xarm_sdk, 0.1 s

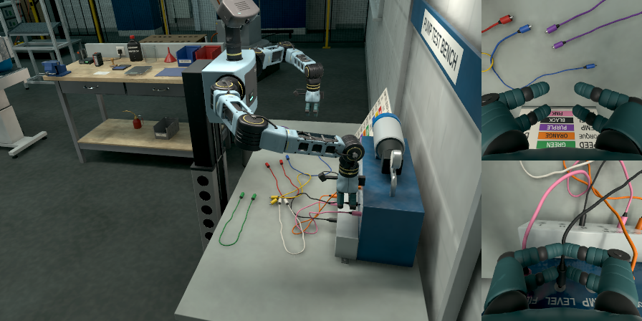R 517 -406 145, -1 1 -100, -6 100 1, 0, tips 19 -4 108, 19 6 108, -19 12 108, -19 -12 107. L 351 237 184, 0 0 -100, 1 100 0, 29, tips 19 23 109, 19 -23 110, -19 -23 110, -19 23 110. Base. Camera 482 -1443 917, -25 83 -50, 97 25 -6
right.set_servo_cartesian([517.3, -405.8, 144.6, 179.7, -0.5, -176.3])
right.set_gripper_position(0)
right.move_thumb(18.6, -4.2, 107.7)
right.move_index(18.6, 6.4, 108.1)
right.move_middle(-18.6, 11.8, 107.7)
right.move_ring(-18.6, -11.7, 106.8)
left.set_servo_cartesian([351.4, 237.4, 184.5, -179.9, 0.1, 179.4])
left.set_gripper_position(223)
left.move_thumb(18.6, 22.6, 109.2)
left.move_index(18.6, -22.9, 109.6)
left.move_middle(-18.6, -22.9, 109.6)
left.move_ring(-18.6, 22.9, 109.6)
base.move(0.0, 0.0, 0.0)

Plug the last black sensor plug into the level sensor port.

right.set_servo_cartesian([527.4, -406.7, 145.1, 179.8, -0.3, -176.3])
right.move_thumb(18.6, 8.6, 95.3)
right.move_index(18.6, -12.7, 88.3)
right.move_middle(-18.6, -7.3, 90.5)
right.move_ring(-18.6, 6.6, 89.9)
left.set_servo_cartesian([350.4, 237.3, 184.9, -179.9, 0.2, 179.4])
left.set_gripper_position(224)
left.move_thumb(18.6, 23.2, 108.7)
left.move_index(18.6, -22.8, 109.7)
left.move_middle(-18.6, -22.8, 109.7)
